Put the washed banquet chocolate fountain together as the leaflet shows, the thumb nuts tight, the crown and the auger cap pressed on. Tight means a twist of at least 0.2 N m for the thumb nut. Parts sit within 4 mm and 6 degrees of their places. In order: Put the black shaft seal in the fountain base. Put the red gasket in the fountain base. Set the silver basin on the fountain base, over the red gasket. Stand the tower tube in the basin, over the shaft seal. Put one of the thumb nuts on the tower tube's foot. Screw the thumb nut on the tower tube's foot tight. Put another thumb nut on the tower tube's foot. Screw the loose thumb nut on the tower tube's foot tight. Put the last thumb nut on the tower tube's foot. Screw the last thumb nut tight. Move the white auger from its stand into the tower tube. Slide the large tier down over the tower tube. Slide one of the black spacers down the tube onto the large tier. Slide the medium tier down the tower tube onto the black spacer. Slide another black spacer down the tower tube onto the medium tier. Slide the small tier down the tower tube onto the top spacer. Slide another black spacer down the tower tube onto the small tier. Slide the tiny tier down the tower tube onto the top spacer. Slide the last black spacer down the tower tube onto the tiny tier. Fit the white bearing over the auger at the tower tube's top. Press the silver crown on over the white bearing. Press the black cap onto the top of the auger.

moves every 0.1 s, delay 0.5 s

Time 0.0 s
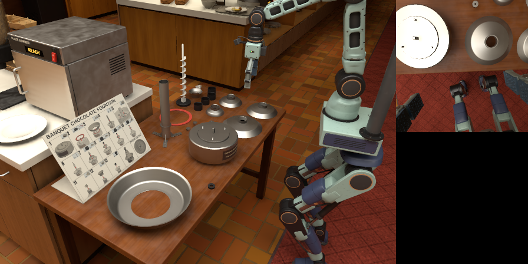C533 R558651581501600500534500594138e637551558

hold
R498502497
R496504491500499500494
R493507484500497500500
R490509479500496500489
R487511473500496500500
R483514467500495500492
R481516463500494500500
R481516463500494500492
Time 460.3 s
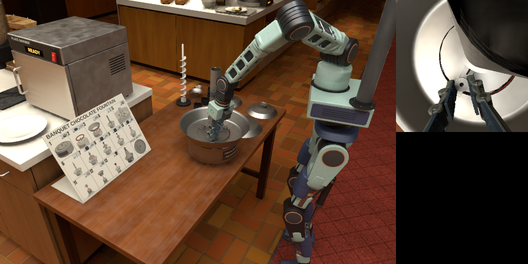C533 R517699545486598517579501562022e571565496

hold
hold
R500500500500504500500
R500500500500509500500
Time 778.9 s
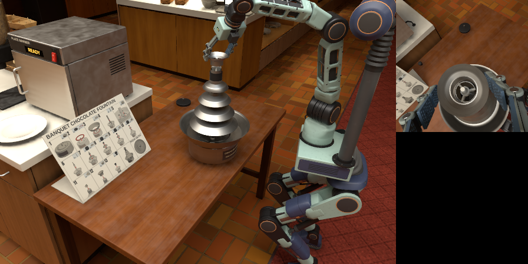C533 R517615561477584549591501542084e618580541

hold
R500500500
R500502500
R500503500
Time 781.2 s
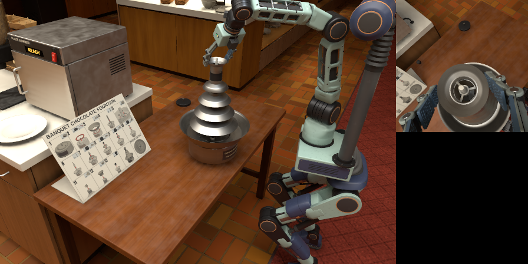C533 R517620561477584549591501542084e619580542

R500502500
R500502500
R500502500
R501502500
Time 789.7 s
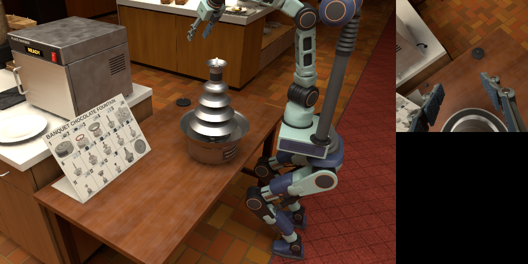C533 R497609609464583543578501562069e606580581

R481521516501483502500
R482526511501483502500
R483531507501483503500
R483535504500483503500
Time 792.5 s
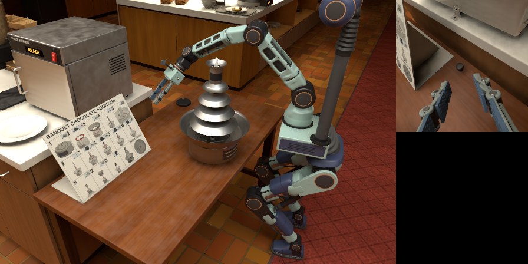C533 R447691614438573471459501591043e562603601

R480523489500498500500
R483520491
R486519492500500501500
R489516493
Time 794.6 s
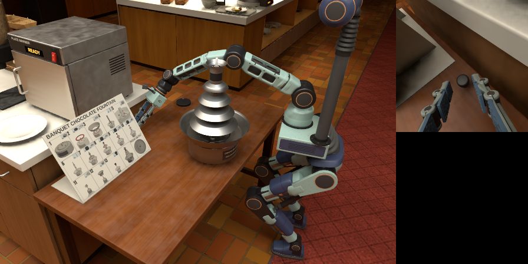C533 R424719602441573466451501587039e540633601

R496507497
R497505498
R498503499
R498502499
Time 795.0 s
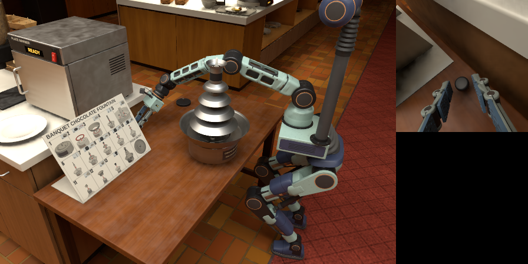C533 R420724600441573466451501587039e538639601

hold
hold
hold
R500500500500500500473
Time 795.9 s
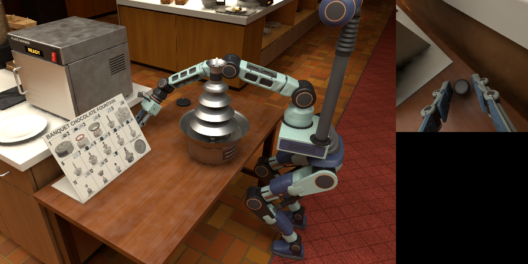C533 R418727599441573466451501587039e537642601

hold
hold
R500499500
R500498500
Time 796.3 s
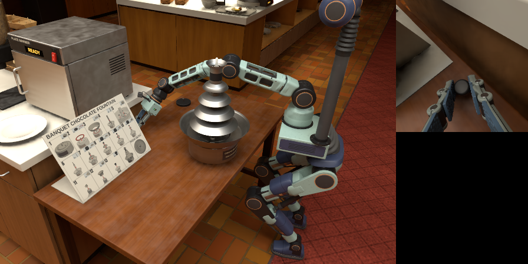C533 R418727599441573466451501587026e537642601

R500496500
R500495500
R501494500
R501493500
R501494500
R501495501
hold
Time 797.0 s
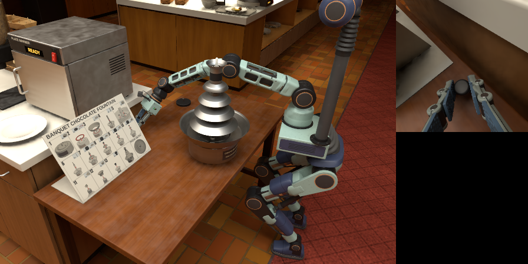C533 R418726599440573466451501587026e537641600

R500497500
hold
hold
hold
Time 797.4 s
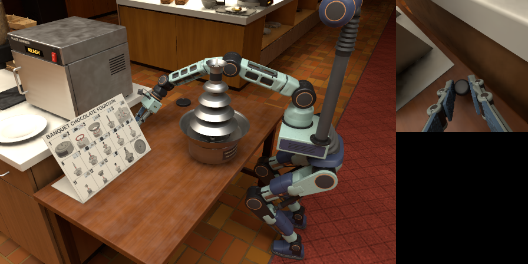C533 R419723599441573466451501587026e538639600

hold
Re498501492
Re497502487
Re497503487
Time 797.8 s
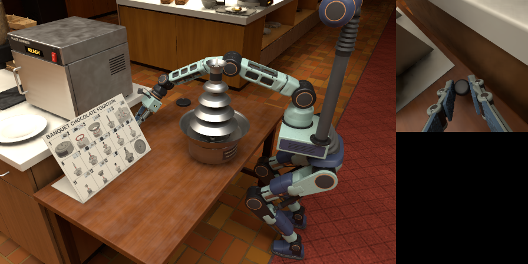C533 R419723599441573466451501587026e538639600

Re497504487
R501499501e498503489
R502496501
R503492502
R504488503
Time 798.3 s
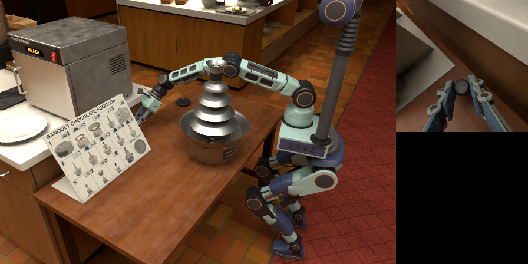C533 R419722599441573466451501587026e537639596

R506484503
R508477504500499500500
R511473504
R515470505500498500500
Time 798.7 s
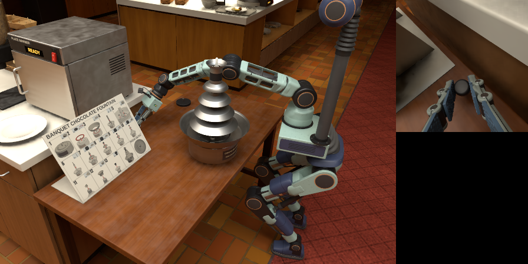C533 R420721599440573466451501587026e537639593

R517466504500497500500e513474496
R519463504500497499500
R521461502500497499500
R522460503500496500500
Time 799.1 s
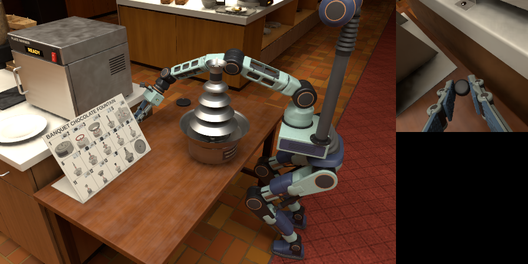C533 R423712601440572465450501587026e540631593

R522459503500496500500
R522459504500496499500
R523459503500496499500
R523460502500496499500e518482499
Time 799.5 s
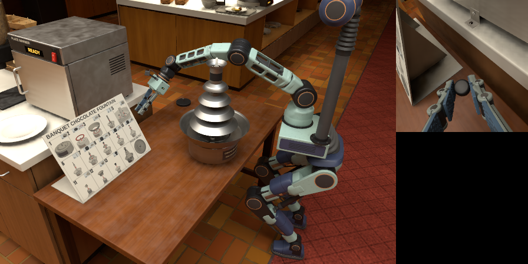C533 R431696603442572463447501585026e547618592

R523459499500495499500
R523460496500495500500
R523460494500496500500
R523461490500496499500
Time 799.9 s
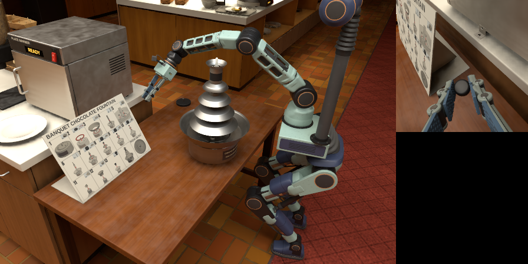C533 R441678604444572460443500582026e556607592

R522461487500496499500
R522461486499496500500
R523460485499496500500e521486494
R524461486500496500500
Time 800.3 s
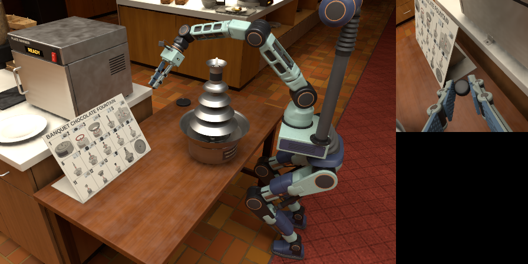C533 R452660603446572457438500578026e565599591

R523461486500496500500
R523461486500496499500
R522461485500496499500
R522462485500496500500
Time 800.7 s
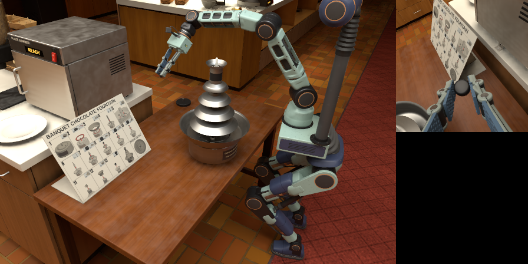C533 R462643597449572454434501575026e575592589

R523463486499496500500
R525467486499496500500
R526472485500496500500
R528476483500496500500
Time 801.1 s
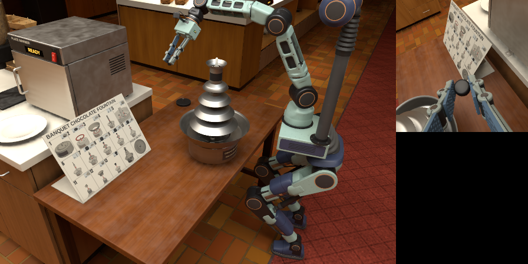C533 R472626591451573452430501571026e584587588

R530482481500495499500
R532488480500495499500
R533492481500496500500
R534494481500496500500
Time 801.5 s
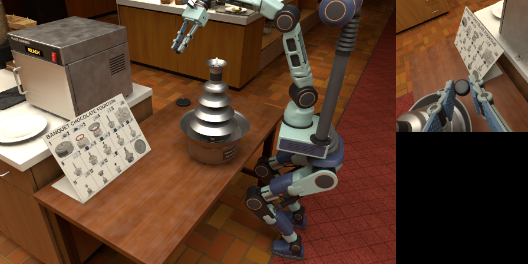C533 R482611584454572449426500567026e592584588

R534496481500495499500
R532497482500495499500
R529498483500496499500
R526499485500497500500
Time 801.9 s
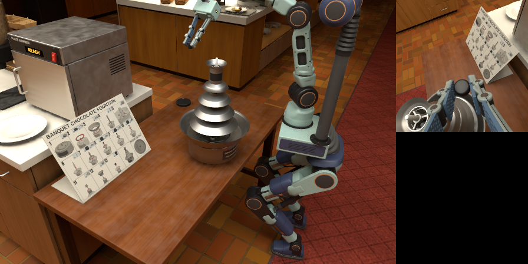C533 R496605576457572446422500563026e606580588

R522502487500497500500
R518505490
R512507493e514501507
R508508495500499499500
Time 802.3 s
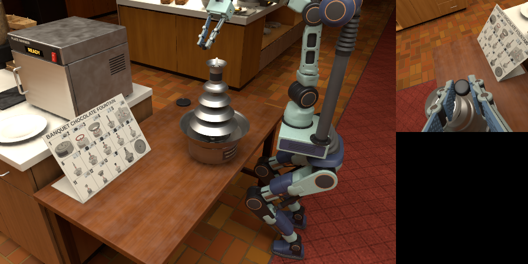C533 R510604568461573444418501558026e619579589

R505507497
R503505498
R502503499
R501501500
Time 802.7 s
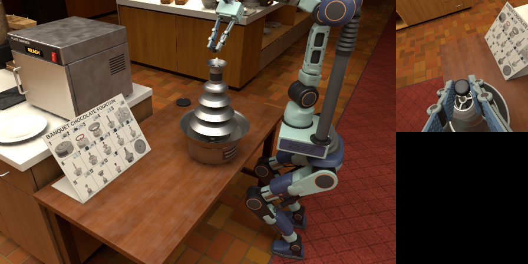C533 R518606563462572443417500556026e628579592

hold
hold
hold
hold
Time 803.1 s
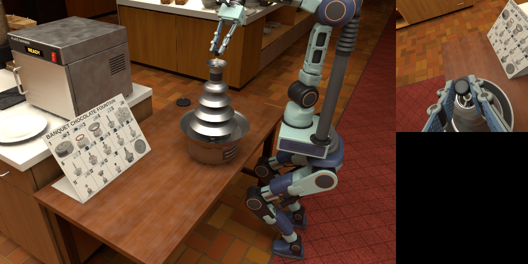C533 R520608562463573442417501555026e630579593

R500502500
R499503499
R499503499
R499503499
R500502499
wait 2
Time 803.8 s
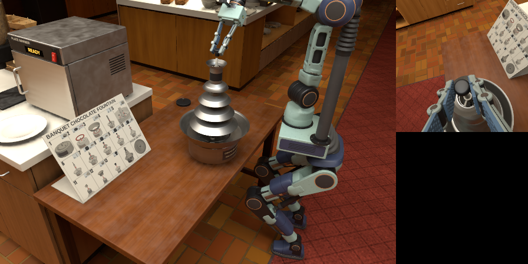C533 R520609562463573442416501555026e630579593

hold
hold
hold
R500501501
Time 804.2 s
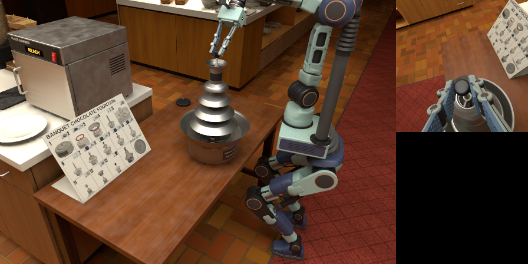C533 R519610562463573442416501555026e630579593

R500502501
hold
R500501500
R500502500
R500502500
R500502500
R500502500
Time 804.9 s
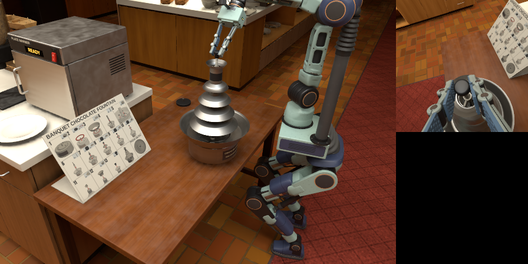C533 R520610562463573442416501555026e630579593

R500502500
R501502500
hold
R500501500
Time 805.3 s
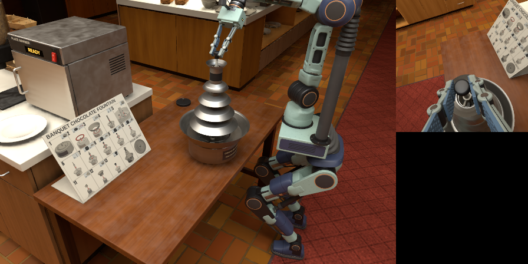C533 R519611562463573442417501555026e630579593

R499502500
hold
R500501500
R500501500
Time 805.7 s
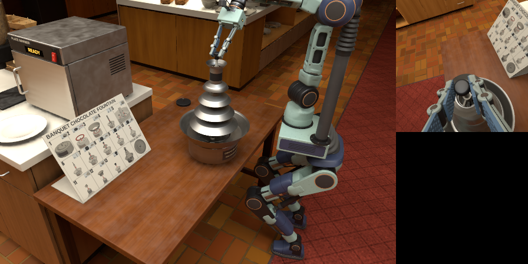C533 R520612562463573442417501555026e631579593

R500502500
R500502500
R500502500
hold
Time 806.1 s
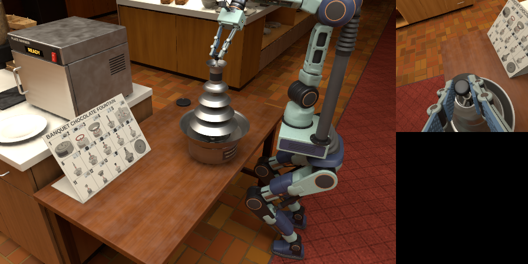C533 R520612562463573442416501555026e631579593

R500502500
R500502500
R500502500
R500503500
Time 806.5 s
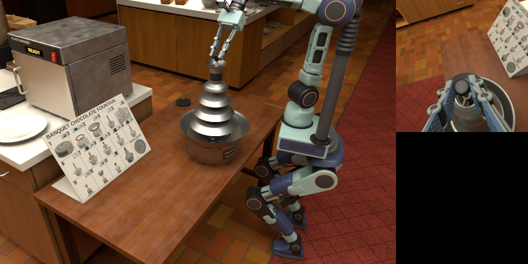C533 R520613562463573442417501555026e631579593

R500504500
R500500500
hold
R499500499500500500500
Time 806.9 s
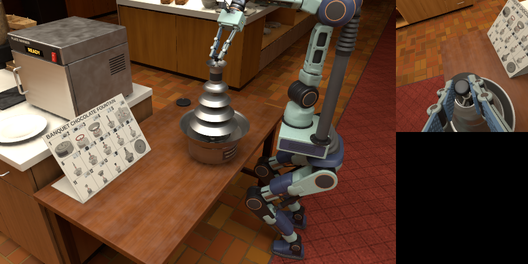C533 R519614562463572442417501555026e631579593

hold
hold
hold
R501501500
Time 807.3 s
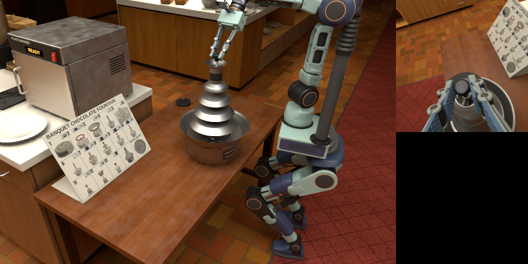C533 R519614562463573442417501555026e631580593

hold
hold
R500502500
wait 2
R499502500
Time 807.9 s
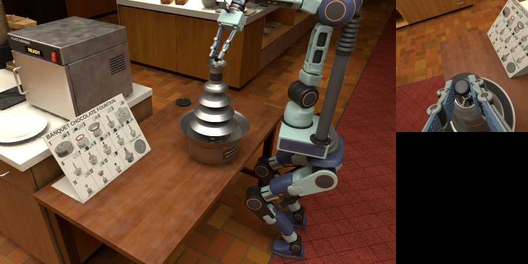C533 R520614562462572442417501555026e631580593

hold
hold
hold
hold
R500503500
hold
R500504500
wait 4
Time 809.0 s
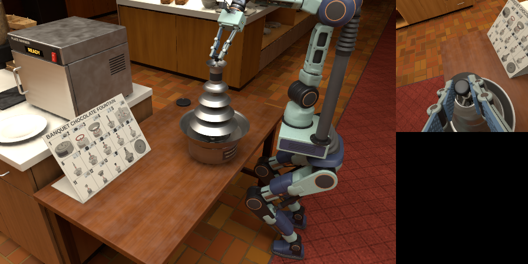C533 R520614562462572442417501555026e631580593

hold
R499504499
hold
R499505500
hold
hold
R499505499
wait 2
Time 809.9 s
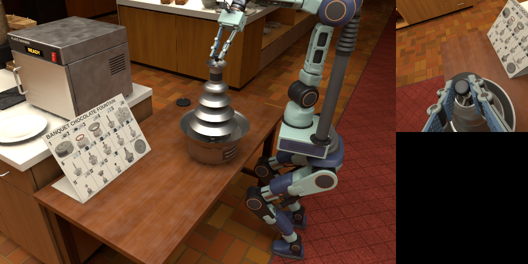C533 R520614562462572442417500555026e631580593

hold
hold
R499506500
hold
hold
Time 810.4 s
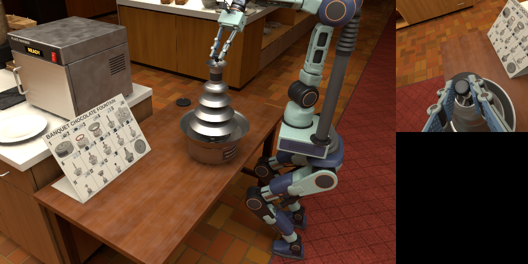C533 R520614562462572442417501555026e631580593

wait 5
R499505499
R499504499
R499503500
R499502500
R499501500
R500500499
R500498500
R500497500
hold
